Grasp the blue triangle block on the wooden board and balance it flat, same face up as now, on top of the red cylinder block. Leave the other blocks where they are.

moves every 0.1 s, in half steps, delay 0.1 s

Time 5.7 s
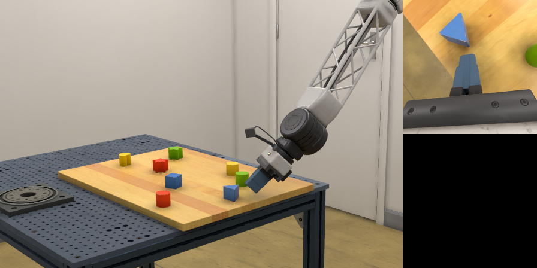C513 R528631663430571491486500599010e655489736

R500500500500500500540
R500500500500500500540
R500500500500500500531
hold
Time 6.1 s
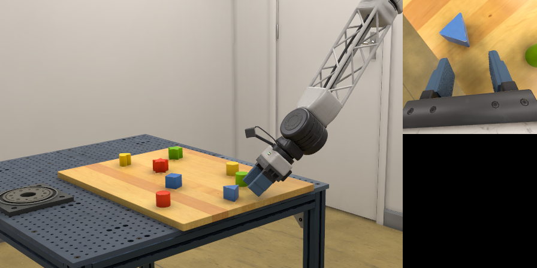C513 R528631663430571491486500599068e655489736

hold
hold
R491494491500498500500
R473484475500492500500
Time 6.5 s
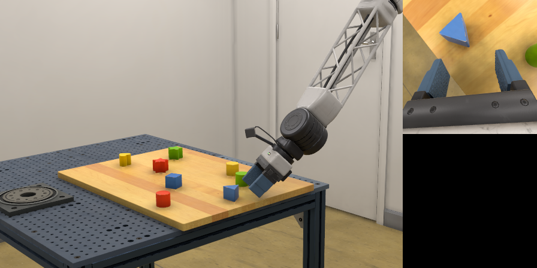C513 R527630662430571490486500599070e655489736

R454486469499490498500
R441496475
R444508485500498500500
R457512489
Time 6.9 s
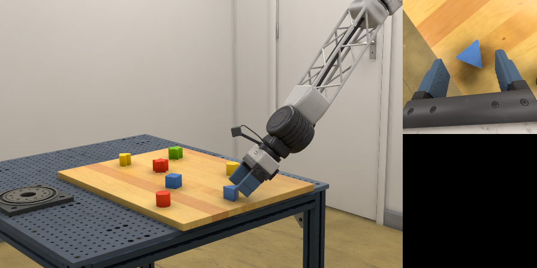C513 R516629657432572487482500598070e648492733

R475512494
hold
hold
R500498500
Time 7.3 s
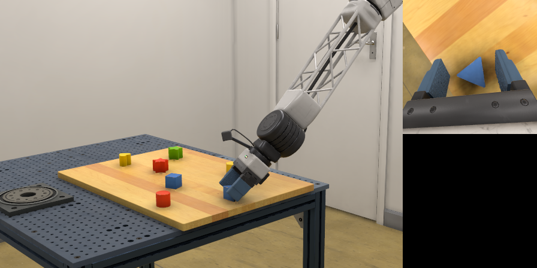C513 R513631657431572487481500598070e645495732

R500500500500498500460
R500500500500498500460
R500500500500500500460
hold
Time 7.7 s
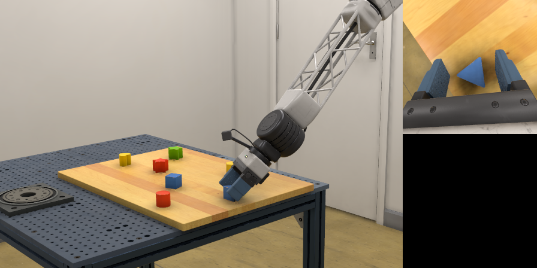C513 R513631657431572486481500598066e645494732

R500500500500500500460
R500500500500500500460
R500500500500500500463
hold
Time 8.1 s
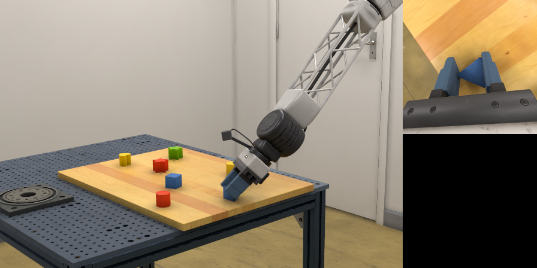C513 R513631657431572487481500598035e645494732

hold
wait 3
R500472500
R500444500
R500434500
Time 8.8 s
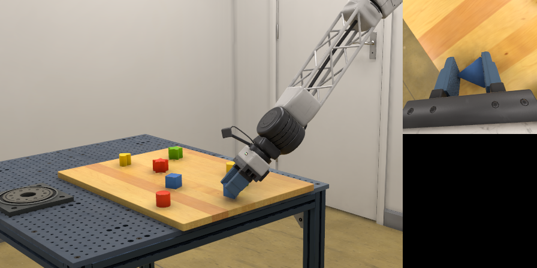C513 R513625657431571486481500598035e647491733

R500448500
R500470500
R500490500
hold
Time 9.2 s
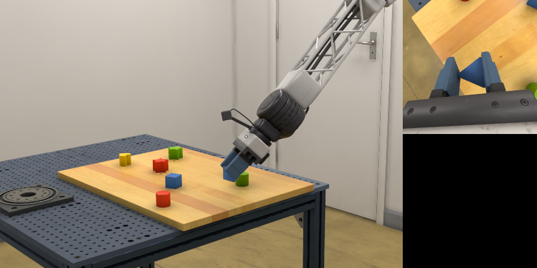C513 R513618657432572487481500598035e649487735

hold
hold
R482496495
R460490490
R433488485
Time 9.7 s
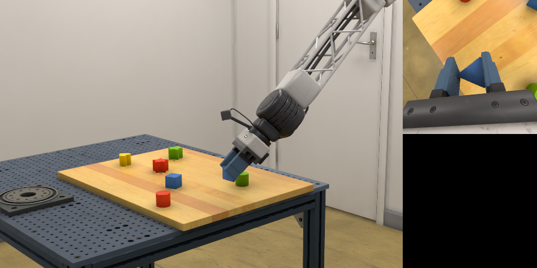C513 R510617656431572487481500598035e647489734

R416488483
R406490481
R405492481
R414498482
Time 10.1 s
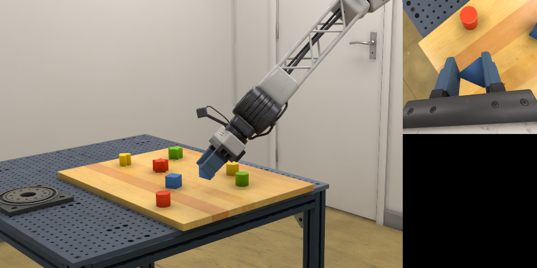C513 R492615652432572487481500598035e636497731

R425502483
R443504487
R462504494
R483502497
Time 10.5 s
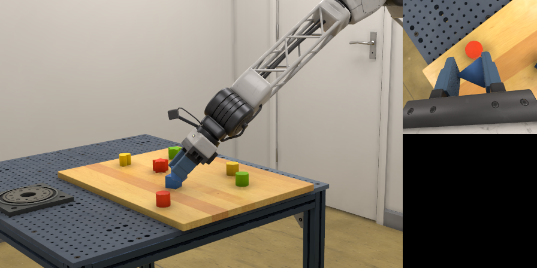C513 R478615649432572487481500598035e628506729

R495500498
hold
hold
hold
R486510498
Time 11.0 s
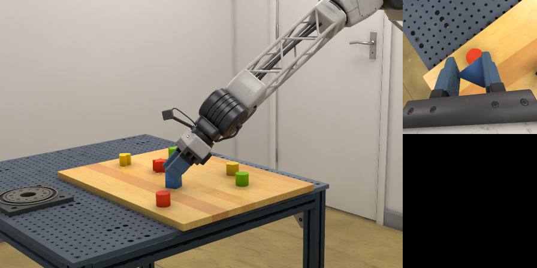C513 R477615649431572487481500598035e628506729

R470520497
R467530496
R473524495
R485522496
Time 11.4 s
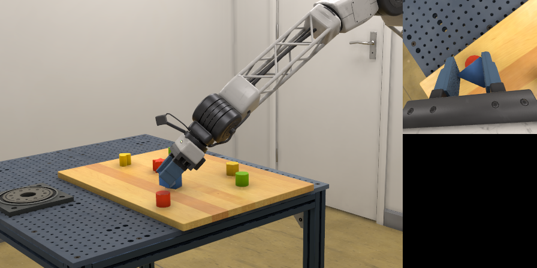C513 R471619648432572487481500598035e623513727

R493516499
R497508499
hold
hold
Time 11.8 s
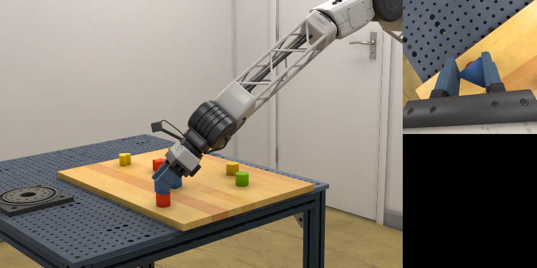C513 R470622648431572487481500598035e622514727

hold
R500502500500500500527
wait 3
R500502500
hold
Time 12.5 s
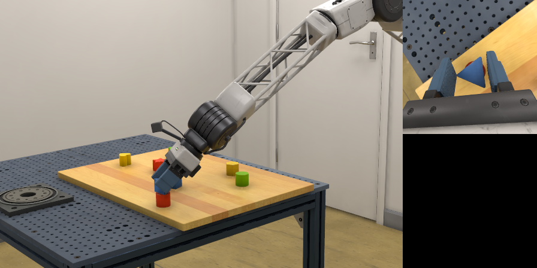C513 R470623648431572487481500598061e622514727

hold
hold
R507488501
R520466504
R532442507
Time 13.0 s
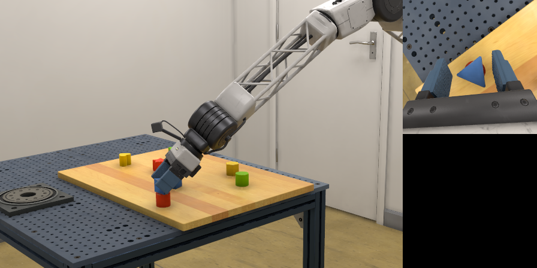C513 R471621648431572487481500598062e624512727

R544424508
R544428508
R532444507
R518472505
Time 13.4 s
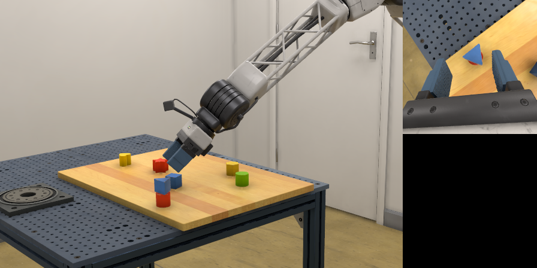C513 R479606650431571486481500598062e633500731

R507488501
hold
hold
hold
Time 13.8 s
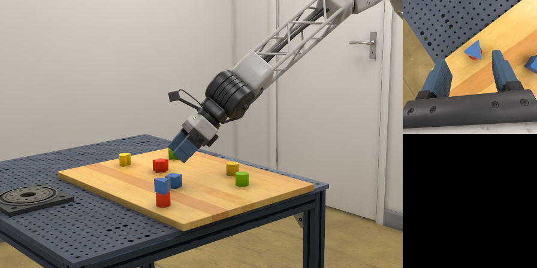C513 R481604650431572487481500598062e633499731

hold
hold
hold
hold
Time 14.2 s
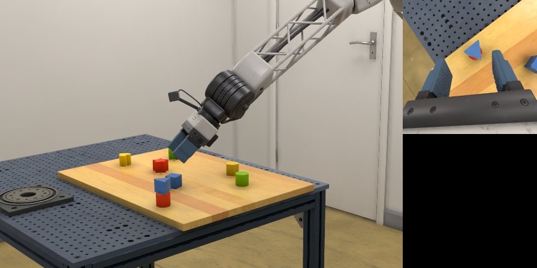C513 R481604650431572487481500598062e633499731

hold
hold
hold
hold
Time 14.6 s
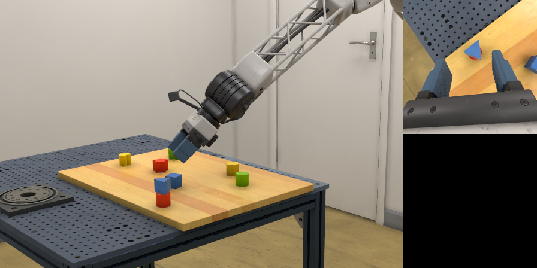C513 R481604650431572487481500598062e633499731

done
